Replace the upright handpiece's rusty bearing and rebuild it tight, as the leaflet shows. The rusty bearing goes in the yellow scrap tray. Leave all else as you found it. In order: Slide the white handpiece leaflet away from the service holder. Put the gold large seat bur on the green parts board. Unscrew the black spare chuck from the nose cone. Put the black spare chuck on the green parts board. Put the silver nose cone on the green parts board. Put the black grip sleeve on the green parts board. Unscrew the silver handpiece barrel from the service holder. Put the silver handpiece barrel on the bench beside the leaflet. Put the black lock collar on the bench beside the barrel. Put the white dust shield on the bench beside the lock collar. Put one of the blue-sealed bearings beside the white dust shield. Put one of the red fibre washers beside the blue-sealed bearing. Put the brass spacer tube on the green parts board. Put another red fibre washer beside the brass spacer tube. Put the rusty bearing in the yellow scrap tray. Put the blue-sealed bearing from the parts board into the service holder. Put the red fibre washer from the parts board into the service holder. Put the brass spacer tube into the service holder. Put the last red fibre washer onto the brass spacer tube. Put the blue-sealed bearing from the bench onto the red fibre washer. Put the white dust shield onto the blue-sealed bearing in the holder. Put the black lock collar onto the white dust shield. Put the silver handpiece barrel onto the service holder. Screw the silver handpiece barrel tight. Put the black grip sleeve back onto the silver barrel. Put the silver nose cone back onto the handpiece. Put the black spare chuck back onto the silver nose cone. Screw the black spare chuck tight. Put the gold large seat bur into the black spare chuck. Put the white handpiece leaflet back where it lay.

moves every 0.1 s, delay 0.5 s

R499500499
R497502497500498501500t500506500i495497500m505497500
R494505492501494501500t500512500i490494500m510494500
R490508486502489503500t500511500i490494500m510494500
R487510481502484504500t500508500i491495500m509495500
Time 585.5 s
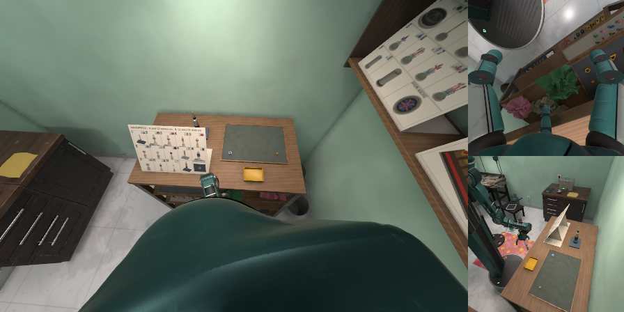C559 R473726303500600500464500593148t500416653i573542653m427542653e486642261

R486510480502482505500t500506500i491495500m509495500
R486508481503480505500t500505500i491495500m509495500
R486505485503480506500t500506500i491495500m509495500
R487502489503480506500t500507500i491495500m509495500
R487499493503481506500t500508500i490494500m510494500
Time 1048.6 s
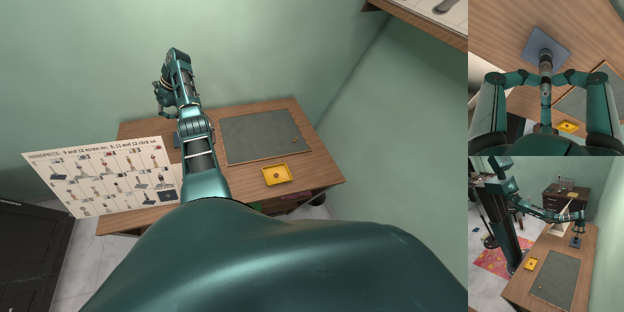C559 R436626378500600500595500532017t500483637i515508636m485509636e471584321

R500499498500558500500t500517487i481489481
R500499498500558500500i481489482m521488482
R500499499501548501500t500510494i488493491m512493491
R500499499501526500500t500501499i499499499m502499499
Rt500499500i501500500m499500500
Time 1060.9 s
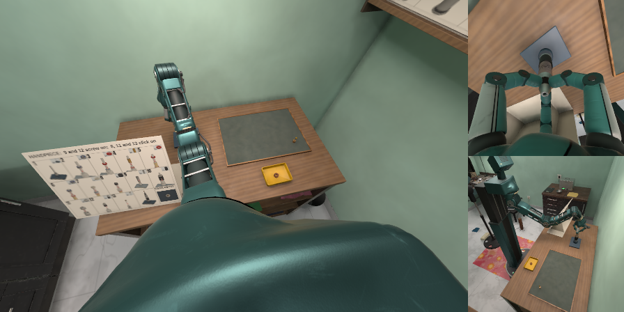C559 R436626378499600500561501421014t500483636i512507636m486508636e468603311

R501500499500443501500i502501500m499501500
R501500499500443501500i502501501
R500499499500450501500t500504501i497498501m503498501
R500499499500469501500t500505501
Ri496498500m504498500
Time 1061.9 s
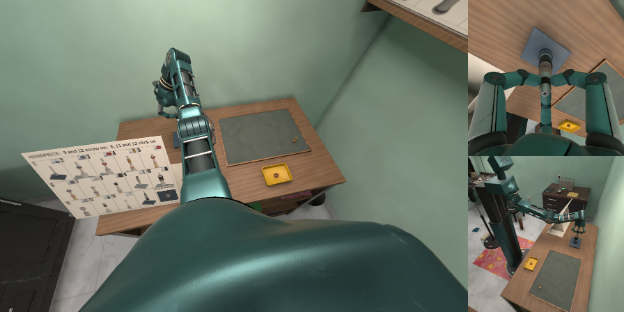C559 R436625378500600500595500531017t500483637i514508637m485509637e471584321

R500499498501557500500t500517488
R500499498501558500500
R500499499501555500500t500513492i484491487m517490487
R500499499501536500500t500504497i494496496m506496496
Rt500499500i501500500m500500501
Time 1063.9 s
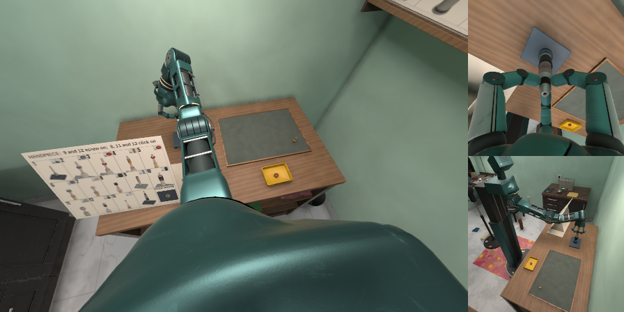C559 R436626378500600500595500532017t500483637i514508637m484509637e471583321

R501499498500521500500m520488482
R501499498500540500500t500516488
R501499498501553500500t500514489i481489482m519489484
R501499498501558500500t500516488i479488480m520488482
R501499498501559500500
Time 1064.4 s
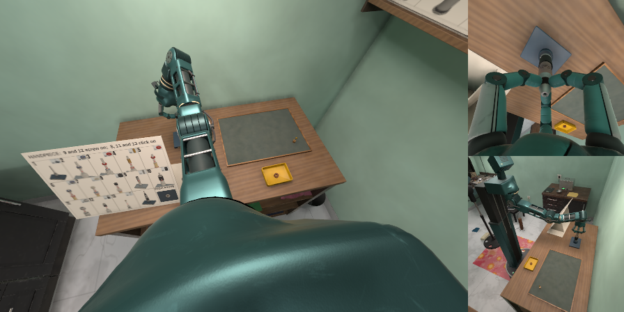C559 R436626378500600500595500532014t500484636i512507636m487508635e471584321

R501499499500557501500
R500499499501540501500
R500499499501517501500
Rt500515489i480488481m520488483
R500499500500500500500t500512492i484490486m516491488
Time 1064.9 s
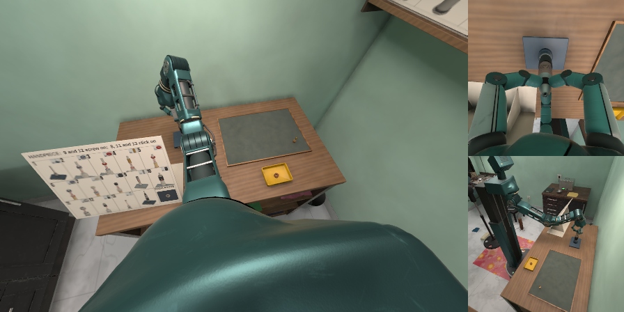C559 R436626378501600500590499456013t500485636i512507636m486508635e470600313

hold
Rt500513490i482489483m518490485
Rt500512491i483490485m516490487
Rt500505497i492495495m507496496
R500499499501499500500t500499500i500500501m500500501
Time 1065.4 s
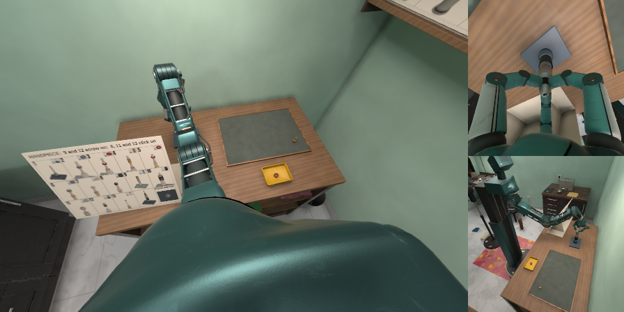C559 R436626378500600500561500421013t500485636i512507636m486508636e467603311

Rt500499500i501501500m499500500
R500500499500497500500t500498499i502501499m499501499
R501500499499480500500t500498499i502501499m498501499
R501500499499460500500t500497500i502501500m497502500
R501500499500447500500i502501500m498501500
R501500499500444500500i503502500
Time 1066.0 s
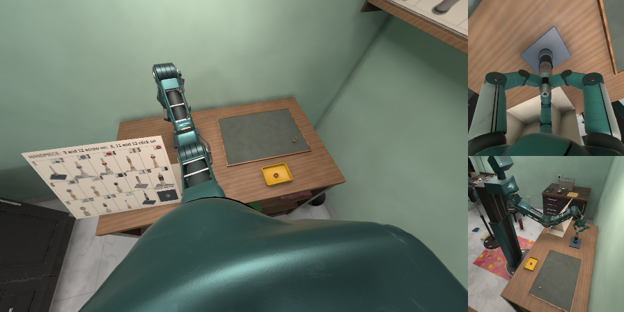C559 R436626378500600501561500421016t500483636i513508637m485509637e467603311

R501499499500443501500
R500499499500444501500t500502501i498499500m501499501
R500499499500461501500t500505501i496497500m504498501
R500499499500482501500t500505500
R501500499500495500500t500505500i495497500m505497500
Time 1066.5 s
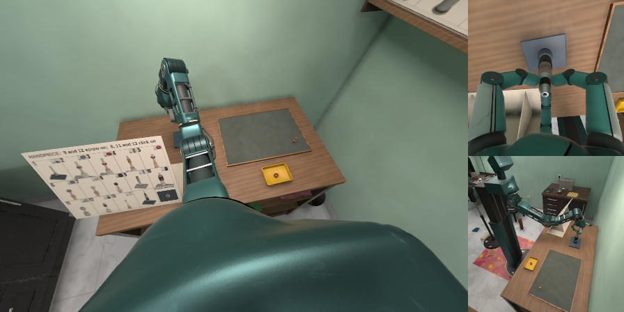C559 R436626378501600500597499476023t500480636i516509637m483510636e470596316

R502500498500500500500t500499499i498499500m501500499
R502500499500517500500t500505496i493496495m508496494
R501501499500537500500t500512491i485491487m516491487
R501500498500551500500t500513491i485491486m516491487
R500499498500557500500t500514490i484490486m517490486
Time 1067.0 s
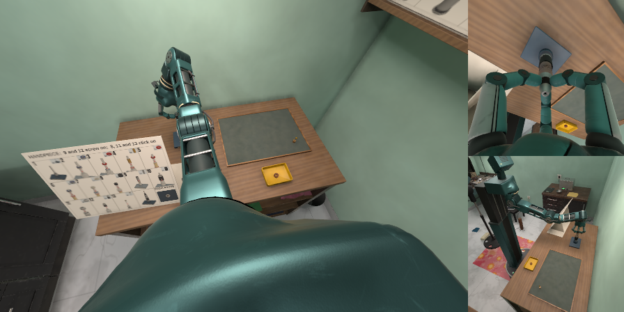C559 R436625378500600500595500532016t500484637i513508637m486508637e471583321

R500499498500559500500t500515489i483490484m518489485
R500499499501558500500t500516488i481489482m520488482
R500499499501544501500t500517488i480488481
R500499499501523500500t500517487m521487481
hold
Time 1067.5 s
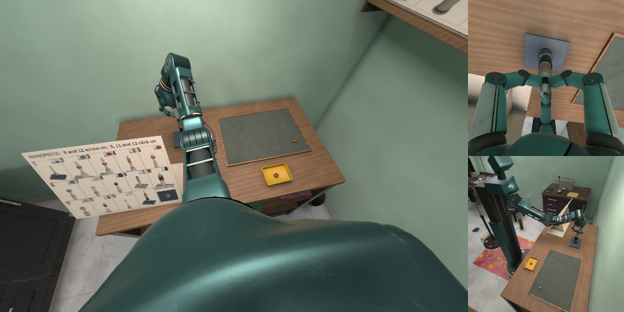C559 R436626378500600499595499470013t500484636i512507636m487508636e471597316

hold
Ri482489483m521487481
Rt500508495i491494493m511493492
R499500500500499500500t500499500i499500500m501500500
Ri501500500m499500500
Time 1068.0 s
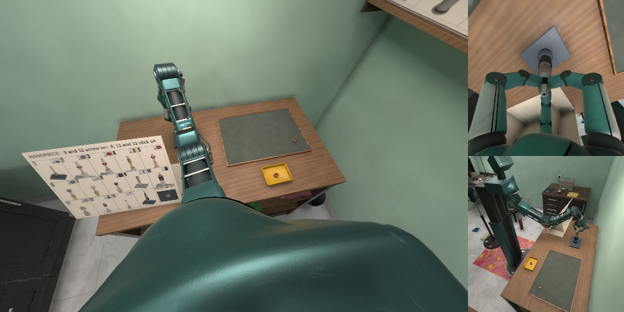C559 R436626378500600500561500421013t500484636i511506635m486508636e467603311

R499500499500495500500t500498500i502501500m499501500
R499500499500476500500t500498500m499501500
R500500499500456500500t500497499i503501499m498501499
R501500499500446500500m497501499
R501500499500443500500t500499500m498501500
R501500499499443501500i503502500
R500499499499447501500t500503500i499499501m502499500
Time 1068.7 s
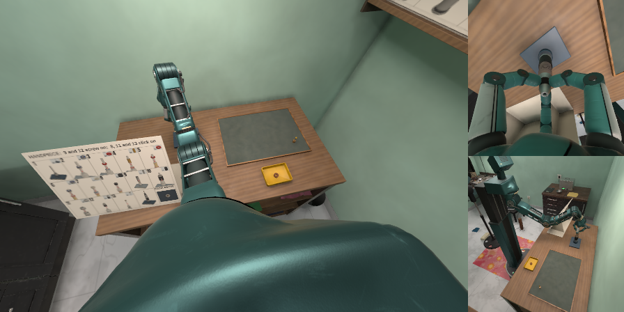C559 R436626378500600500571500430018t500481637i513508636m484509637e468602312

R500499499500465501500t500506500i497498501m504498500
R500499498500485501500m504497500
R501500498500497500500t500499500i496498500m504498500
R502500498500502500500t500502498i496498497m504498497
R501500499500519500500t500509494i488493491m512493491
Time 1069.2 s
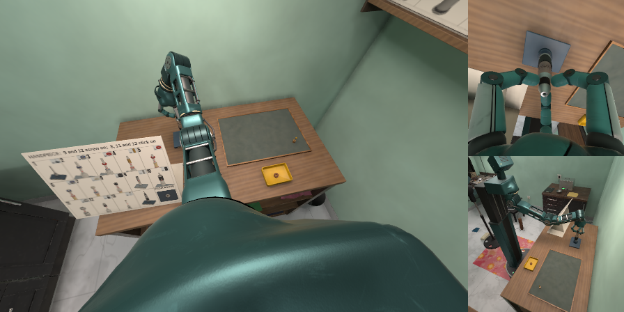C559 R436626378500600500598500519023t500480636i516509636m482510636e471587320

R501500499500537500500t500516489i481489483m518489483
R501499498501548500500t500517488i480488482m520488482
R501499498501549500500
R500499498500550500500
R499499498500547501500t500517487i482489483
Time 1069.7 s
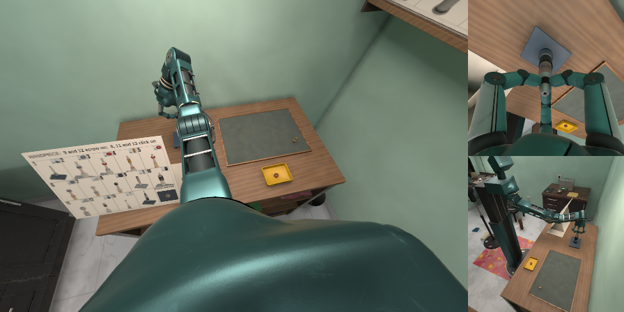C559 R436626378500600500597500523014t500483636i512507636m487508636e471586320

R499500498501531501500m521488481
R499500499501513500500
R499500499
hold
R499500499500502500500
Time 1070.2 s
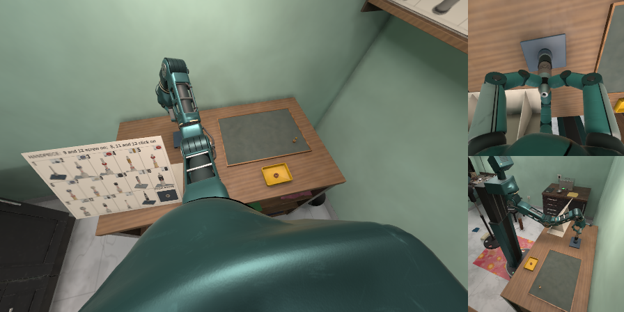C559 R436626378500600499582500443013t500484636i511506635m486508636e469600313

R499500499500511500500
R499500499500520500500
R499500499500516500500
hold
R499500499501502499500i483489484m521487480
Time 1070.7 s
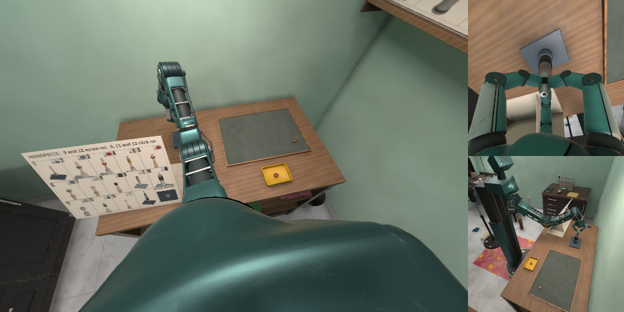C559 R436626378499600500575500434013t500484636i511506635m486508636e469602312

Ri483489484m521486480
Ri483489484m521486480
Rt500513490i486491489m516489486
R499500500500500500500t500505497i495497497m506496496
Rt500499500i501500500m500500501
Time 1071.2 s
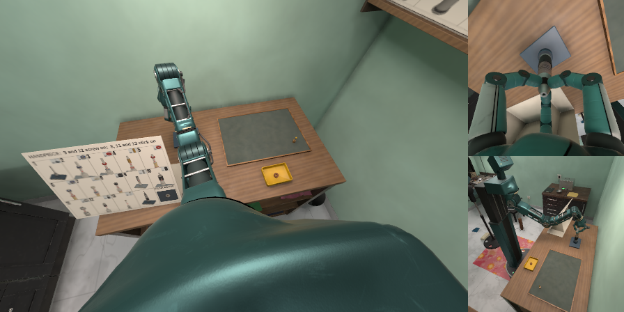C559 R436626378500600500561500421013t500484636i511506635m486508636e467603311

R499500499500499500500m499501500
R499500499500495500500t500498500i502501500m498501500
R499500499500477500500t500497499i502501499m498501499
R500500499500457500500t500496499i502501499m497502499
R501500499500445500500t500498500i502501500m498501500
R501500499500443500500
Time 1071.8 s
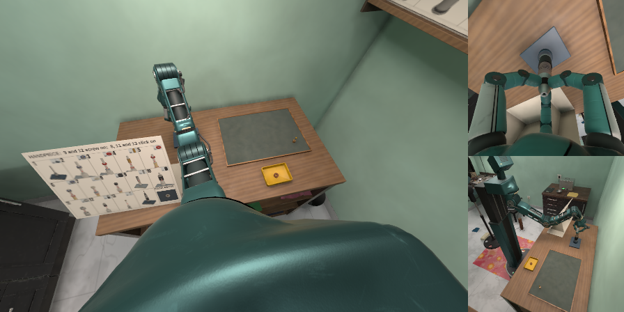C559 R436626378500600500562500421016t500482637i512507636m485509637e467603311

R501500499500443500500i503501500
R500499499500447500500t500504500i499499501m502499500
R500499499500465501500t500506500i497498501m504497500
R500499499500485501500
Rt500502500i496498500m504497500
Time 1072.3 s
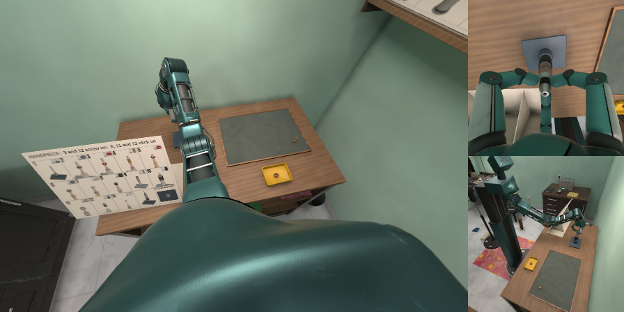C559 R436626378501600500598499481023t500479636i515509635m482510636e471595316

R502500498500503500500t500500499i499500500m501500500
R502500499500520500500t500506495i491495493m509495493
R501501499500540500500t500513491i484490486m516490486
R501500498500553500500t500517487i479488480m521488480
R501499498500557500500t500517488i481489482m520488482
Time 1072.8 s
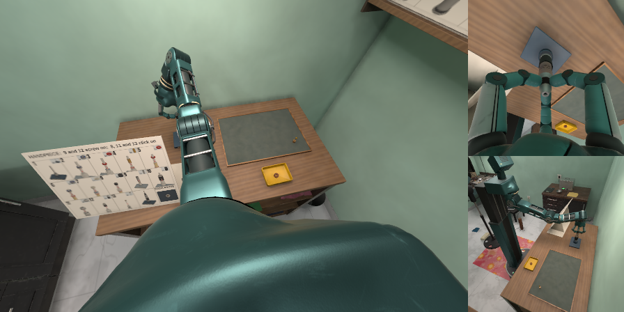C559 R436626378500600500595500532016t500483637i513508637m485509637e471583321

R500499498500559500500
R499499498500558500500i482489483
R499499499501541501500t500517487
hold
R499500499501504500500
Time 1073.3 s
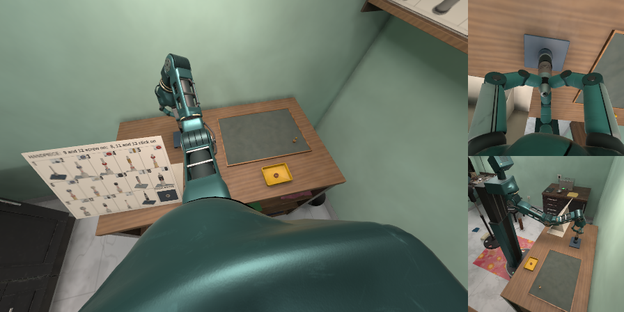C559 R436626378500600500594499466014t500483636i511506635m486508636e471597315

Ri482489484m521487481
Rt500515489i485491487m519488484
Rt500507496i493496495m509495494
Rt500499500i499500500m501500500
Ri501501500m499500500
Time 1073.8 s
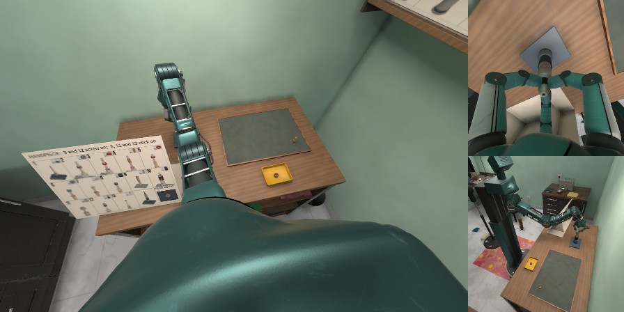C559 R436626378499600500561500421013t500484636i511506635m486508636e467603311

Rt500498500i502501500m498501500
R499500499t500498500i502501500m498501500
Rt500496500i504502500m496502500
Rt500494500i509505501m494503500
Rt500496500m496502500
hold
Ri501501500
hold
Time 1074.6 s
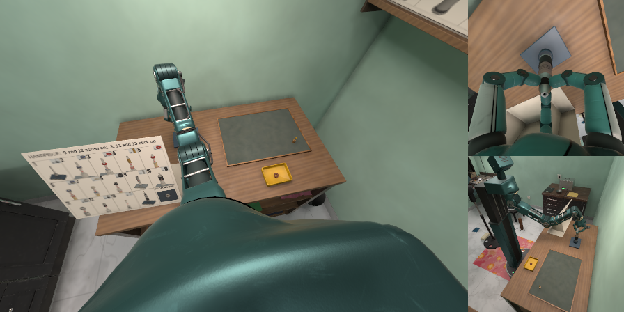C559 R436626378500600500561500421019t500481637i513508635m483510637e467603311

R500499499
R501491499
R501480499t500502500i499499500m502499500
R502472499t500502499i498499499m502499499
R504470498t500507496i492495495m508495495
R514478498t500500499i499500500m501500500
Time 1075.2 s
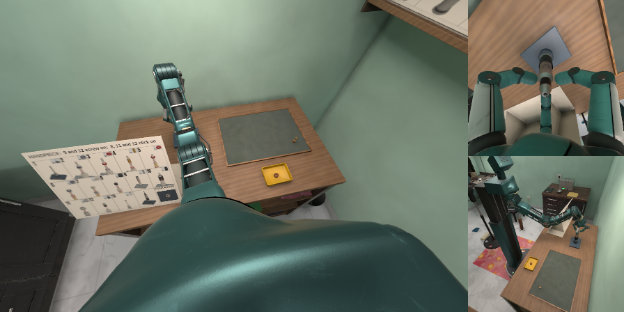C559 R436626378500600500561500421032t500476637i521512636m479512637e467603311

R525489498500501500500t500504498i495497497m506497497
R539501497499503500500t500498502i502501503m497501502
R549507496500504500500
R554511496500505500500
R556512496500505499500
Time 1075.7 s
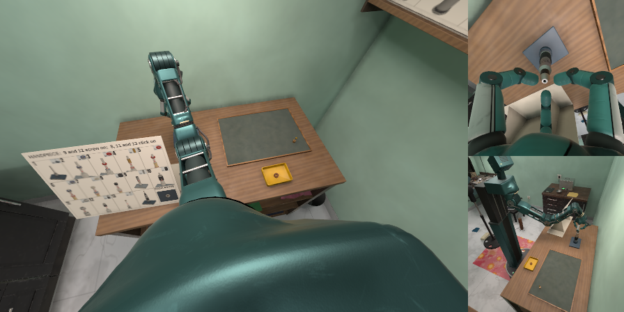C559 R437615378500600500561501421022t500480634i517510634m484509634e467597314

R556512496499505499500
R556513496499505500500
R556513496500505500500
R557513496500504500500
R557513495500504500500
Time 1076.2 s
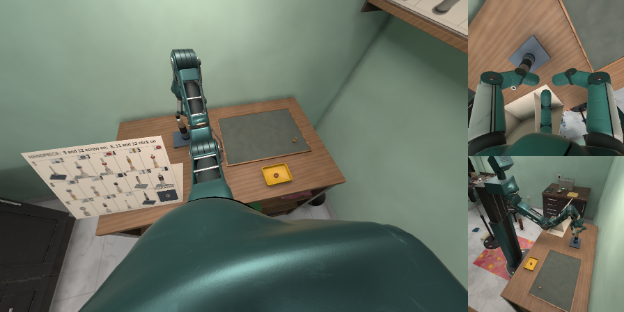C559 R459616377499600501556501417025t500479636i518510636m482510636e481605314

R556512496500505500500
R556513496500505499500
R556513496500505499500
R556513496500505500500
R556513496500505500500
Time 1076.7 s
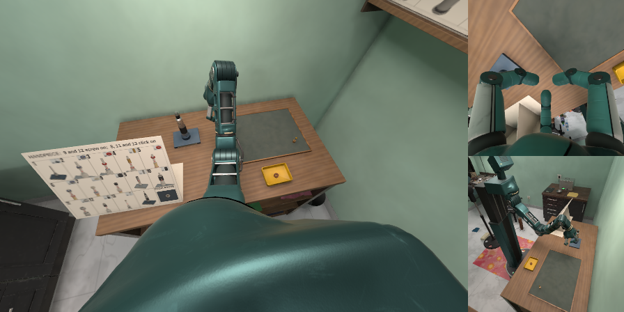C559 R488623375499600500550501413026t500479636i518510637m482511636e497611310

R557513496500505500500
R556513496500505500500
R556512496500505500500
R556512496500505499500
R557512496500505499500
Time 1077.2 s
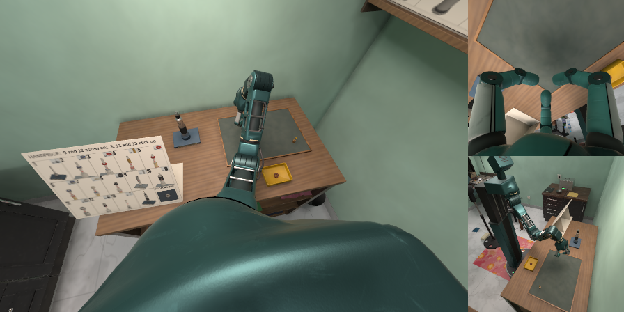C559 R517630373499600500542500409026t500479636i518510637m482511636e512613306

R556513496501505499500
R555513496501505500500
R555512496501504500500
R549512496500504499500
R540513496500503499500
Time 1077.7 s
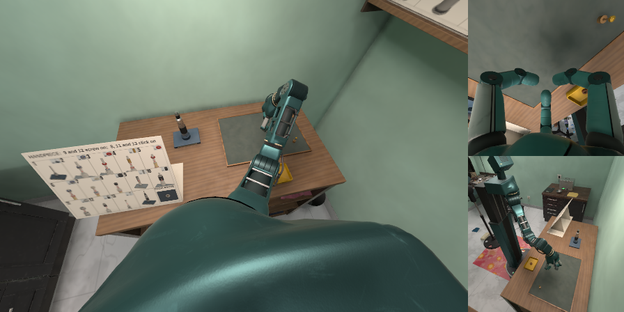C559 R545636372500600500533500406026t500479636i518510637m482511636e527610303

R526515498501502499500
R514517499
R504513499
R500506499500501500500
hold
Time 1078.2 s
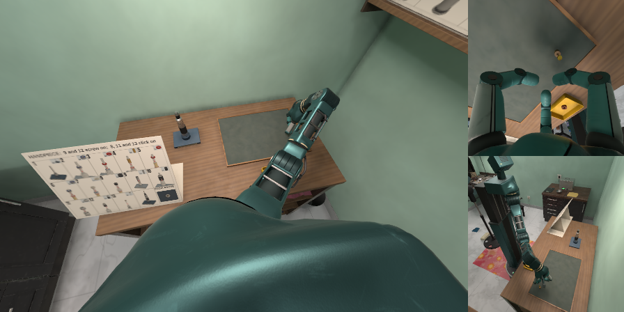C559 R572643370499600499526499403026t500479636i518510637m482511636e539601302

R500500499
hold
hold
R500507499
R499516499
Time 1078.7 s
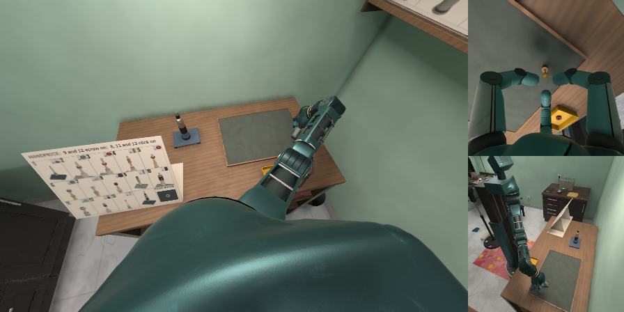C559 R578649370500600500524500403026t500479636i518510637m482511636e541600301

R499519498
R500516499
R500509499
hold
R500500499
Rt500502501i498499500m501499501
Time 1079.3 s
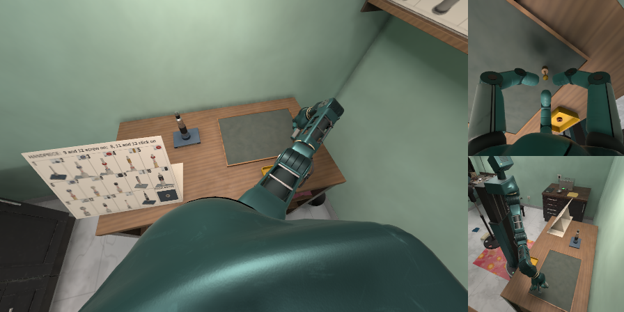C559 R578653370500600500524500403026t500479636i518510637m482511636e541601301

Rt500506501i496497500m504498501
Rt500505500
Rt500505500i495497500m505497500
Rt500504500i495497500m505497500
Rt500504500i495497500m505497500
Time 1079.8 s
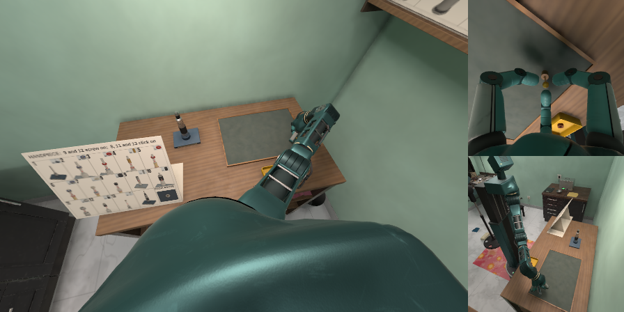C559 R578656370500600500524500403025t500479636i518510637m482511636e541601300

Rt500504500i495497500m505497500
Rt500505499i495497499m505497499
Rt500503497i495497496m505497496
Rt500507493i489494490m511494490
Rt500512490i484491484m516491484
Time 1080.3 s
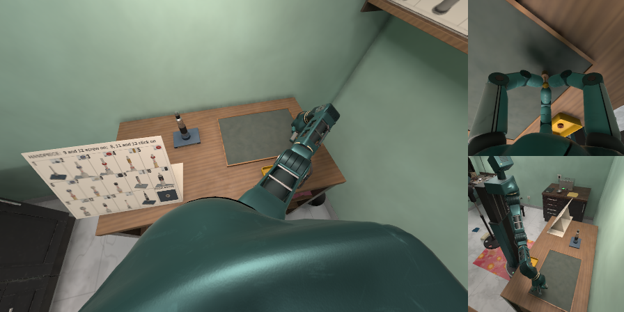C559 R578656370500600500524500403009t500487637i511506637m489507637e541601300

Rt500511491i485491486
Rt500510492m515491487
Rt500510493i486492488m515492488
hold
hold
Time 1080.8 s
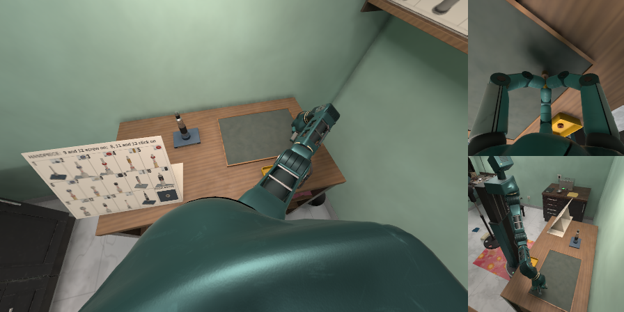C559 R578656370500600500524500403004t500489635i508505635m491505635e541601300

hold
hold
R499500499
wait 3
R497489499500499500500
R492479499
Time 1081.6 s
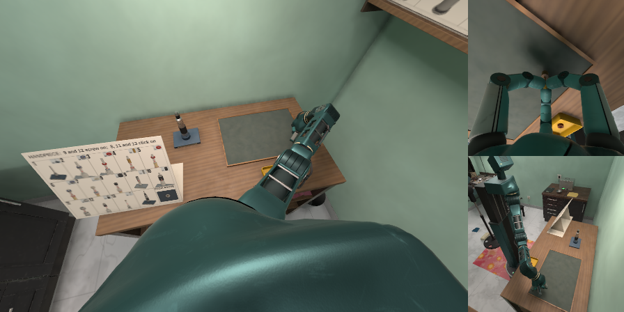C559 R577656370500600500524500403004t500490635i508505635m491505635e541601300

R479474500500497500500
R465477500500495500500
R453479502500494500500
R446481502500493500500
R443481502500492500500
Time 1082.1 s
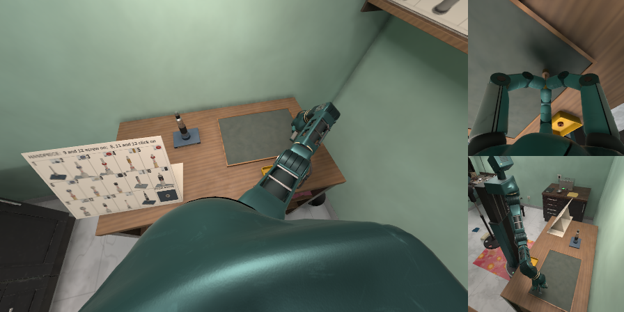C559 R576652370500600500525500403004t500490635i508505635m491505635e540602300

R443481502499492501500
R444481502499493501500
R444481502499493501500
R443481502500493501500
R443481502500492501500
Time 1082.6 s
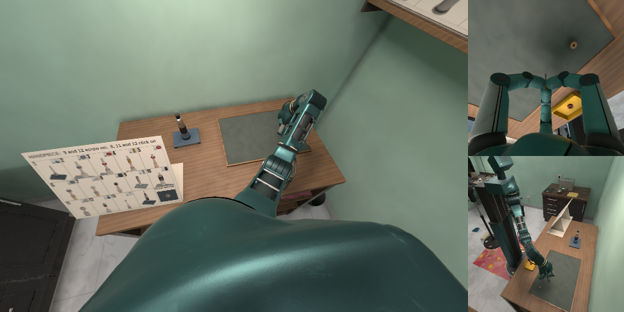C559 R553641371501600501535501406004t500490635i508505635m491505635e528610301

R443482502500492500500
R444481502500492500500
R444481502500493501500
R444481502499493501500
R444481502499493500500
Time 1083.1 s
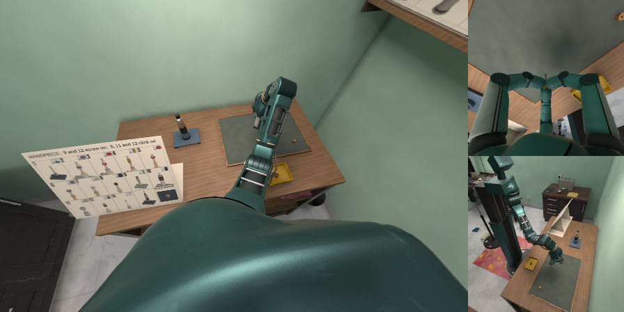C559 R524631373500600501547500412004t500489635i508505635m491505635e515613305

R444481502500492500500
R444481502500492501500
R444481502500492501500
R444481502500493500500
R443481502500493500500
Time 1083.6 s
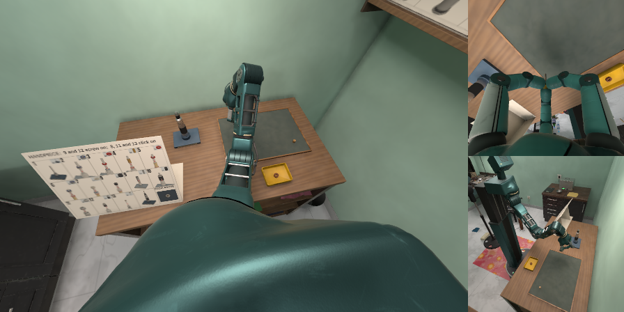C559 R495622374500600500559500419004t500489635i508505635m491505635e500609311

R443482502500493501500
R443485502501492501500
R446491502501492500500
R449496501501493500500
R459500501500495501500
